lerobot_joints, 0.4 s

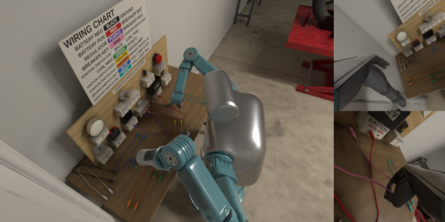R joints 120 44 -134 131 -103 96 -21, 369 -309 846, -17 -4 -98, 23 -97 0, 0, tips 17 41 107, 19 51 108, 7 45 62. L joints 33 123 32 108 125 -92 32, 329 342 1283, 0 0 -100, -100 0 0, 96, tips 15 12 123, 21 -106 124, 4 -106 125. Torso joints 237. Base. Camera 171 576 1927, 20 -59 -78, -97 -25 -6
{"right_j1.pos": 120.0, "right_j2.pos": 43.7, "right_j3.pos": -133.9, "right_j4.pos": 131.0, "right_j5.pos": -103.2, "right_j6.pos": 96.1, "right_j7.pos": -21.1, "right_grip.pos": 0, "right_thumb_x.pos": 17.0, "right_thumb_y.pos": 41.5, "right_thumb_z.pos": 107.2, "right_index_x.pos": 19.2, "right_index_y.pos": 51.0, "right_index_z.pos": 108.2, "right_middle_x.pos": 6.8, "right_middle_y.pos": 44.9, "right_middle_z.pos": 62.5, "left_j1.pos": 33.2, "left_j2.pos": 123.2, "left_j3.pos": 31.7, "left_j4.pos": 108.1, "left_j5.pos": 124.7, "left_j6.pos": -92.0, "left_j7.pos": 32.3, "left_grip.pos": 100, "left_thumb_x.pos": 15.1, "left_thumb_y.pos": 12.0, "left_thumb_z.pos": 123.1, "left_index_x.pos": 21.2, "left_index_y.pos": -105.6, "left_index_z.pos": 124.2, "left_middle_x.pos": 4.1, "left_middle_y.pos": -106.2, "left_middle_z.pos": 125.3, "t1.pos": 236.7, "forward.pos": 0.0, "left.pos": 0.0, "turn_left.pos": 0.0}

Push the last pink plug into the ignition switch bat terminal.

{"right_j1.pos": 120.4, "right_j2.pos": 45.4, "right_j3.pos": -135.0, "right_j4.pos": 131.9, "right_j5.pos": -104.3, "right_j6.pos": 96.4, "right_j7.pos": -21.8, "right_grip.pos": 0, "right_thumb_x.pos": 19.0, "right_thumb_y.pos": 49.4, "right_thumb_z.pos": 102.7, "right_index_x.pos": 20.9, "right_index_y.pos": 43.5, "right_index_z.pos": 103.3, "right_middle_x.pos": 6.8, "right_middle_y.pos": 44.9, "right_middle_z.pos": 62.4, "left_j1.pos": 33.2, "left_j2.pos": 123.2, "left_j3.pos": 31.7, "left_j4.pos": 108.1, "left_j5.pos": 124.7, "left_j6.pos": -92.0, "left_j7.pos": 32.3, "left_grip.pos": 100, "left_thumb_x.pos": 15.1, "left_thumb_y.pos": 12.0, "left_thumb_z.pos": 123.1, "left_index_x.pos": 21.2, "left_index_y.pos": -105.6, "left_index_z.pos": 124.2, "left_middle_x.pos": 4.1, "left_middle_y.pos": -106.2, "left_middle_z.pos": 125.3, "t1.pos": 236.7, "forward.pos": 0.0, "left.pos": 0.0, "turn_left.pos": 0.0}
